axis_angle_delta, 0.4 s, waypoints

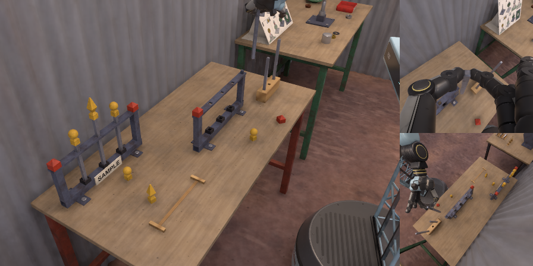R 625 -301 472, 33 -72 -62, -89 -45 4, 6, tips 0 -15 175, 30 102 174, 0 14 177, -30 94 176. Base. Camera 519 1135 964, 18 -77 -61, -97 -23 0

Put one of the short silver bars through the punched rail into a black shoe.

position: 6.7 13.1 -0.5; rotation: 0.01 0.00 1.00 25.6; gripper: 0.0; thumb: 0.0 1.8 -0.8; index: 0.0 0.7 -0.4; middle: 0.0 -2.7 -1.3; ring: 0.0 0.0 0.0
base: 0.0 0.0 0.0
